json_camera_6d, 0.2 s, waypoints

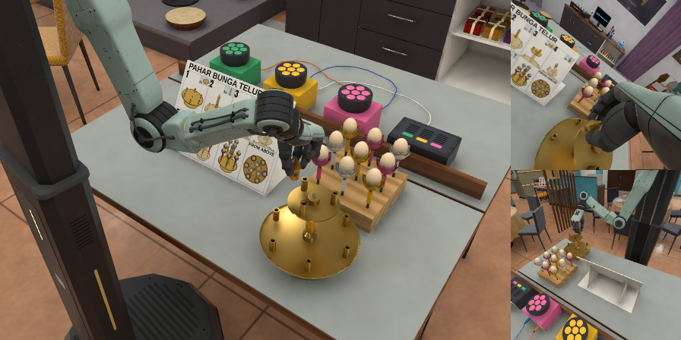R 95 -13 1190, 0 75 66, 60 -53 60, 20, tips 19 34 149, 31 73 149, 8 74 150, -13 52 67. Base. Camera 1060, 0 -75 -66
{"arm": {"position": [0.095, -0.013, 1.190], "rotation": [-0.797, -0.401, 0.452, 0.604, -0.527, 0.598], "gripper": 0.020, "thumb": [0.019, 0.034, 0.149], "index": [0.031, 0.073, 0.149], "middle": [0.008, 0.074, 0.150], "ring": [-0.013, 0.052, 0.067]}, "base": [0.000, 0.000, 0.000]}

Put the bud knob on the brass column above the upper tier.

{"arm": {"position": [0.119, 0.000, 1.175], "rotation": [-0.827, -0.368, 0.426, 0.563, -0.543, 0.623], "gripper": 0.005, "thumb": [0.019, 0.047, 0.146], "index": [0.030, 0.068, 0.148], "middle": [0.008, 0.067, 0.148], "ring": [-0.013, 0.052, 0.067]}, "base": [0.000, 0.000, 0.000]}
